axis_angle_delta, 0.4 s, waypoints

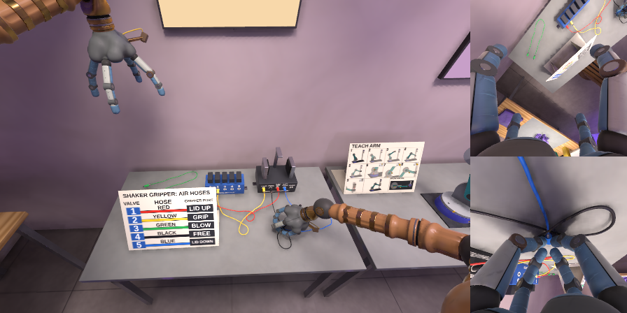R 585 -232 28, 20 51 -84, -44 81 39, 16, tips 0 -18 179, 18 0 179, 0 17 179, -17 0 178. L 765 334 658, 0 0 -100, 0 -100 0, 195, tips 0 110 179, 110 0 179, 0 -110 179, -110 0 179. Base. Camera 120 -3 964, 72 -3 -70, -4 -100 0

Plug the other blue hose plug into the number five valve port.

right position: 0.7 1.5 -0.1; rotation: 0.01 0.02 -1.00 7.6; gripper: 1.6; thumb: 0.0 0.0 0.0; index: 0.0 0.0 0.0; middle: 0.0 0.0 0.0; ring: 0.0 0.0 0.0
left position: 0.0 0.0 0.0; rotation: -0.38 -0.93 0.00 0.1
base: 0.0 0.0 0.0
